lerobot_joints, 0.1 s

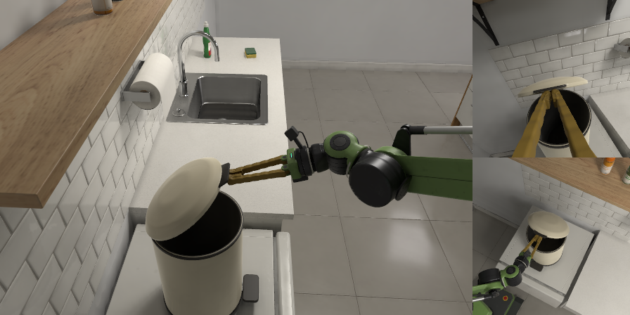R joints 46 -11 117 66 49 -73, 583 -300 499, 95 0 -32, 0 -100 0, 0. Torso joints 330. Camera 536 371 1097, 5 -78 -63, -100 -6 0
{"j1.pos": 46.0, "j2.pos": -10.6, "j3.pos": 117.4, "j4.pos": 65.8, "j5.pos": 48.6, "j6.pos": -73.4, "grip.pos": 0, "t1.pos": 330.0}

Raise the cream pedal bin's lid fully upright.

{"j1.pos": 42.7, "j2.pos": -9.7, "j3.pos": 112.4, "j4.pos": 65.7, "j5.pos": 45.3, "j6.pos": -72.3, "grip.pos": 0, "t1.pos": 330.0}
